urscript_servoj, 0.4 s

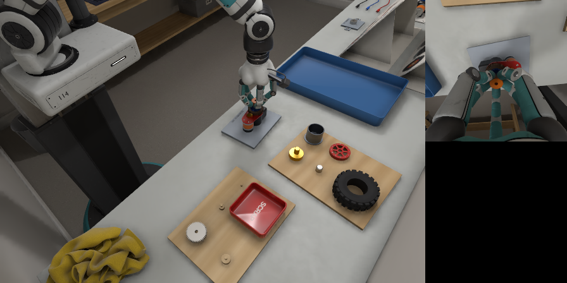R joints -38 42 96 0 42 -168, 507 347 103, 0 0 -100, -90 -43 0, 19, tips 0 -17 146, 17 -6 147, 11 14 147, -10 15 146, -16 -6 146. Torso joints 780. Camera 849 -212 680, -46 46 -76, 78 62 -9
servoj([-0.6599, 0.7341, 1.6812, -0.0021, 0.7254, -2.9265])
rq_move(224)
set_thumb([0.000, -0.017, 0.146])
set_index([0.017, -0.006, 0.147])
set_middle([0.011, 0.014, 0.147])
set_ring([-0.010, 0.015, 0.146])
set_little([-0.016, -0.006, 0.146])
set_torso([0.780])

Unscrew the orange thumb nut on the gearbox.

servoj([-0.6602, 0.7329, 1.6793, -0.0027, 0.7308, -2.9421])
rq_move(220)
set_thumb([0.000, -0.018, 0.147])
set_index([0.017, -0.006, 0.146])
set_middle([0.011, 0.015, 0.147])
set_ring([-0.011, 0.016, 0.146])
set_little([-0.017, -0.007, 0.146])
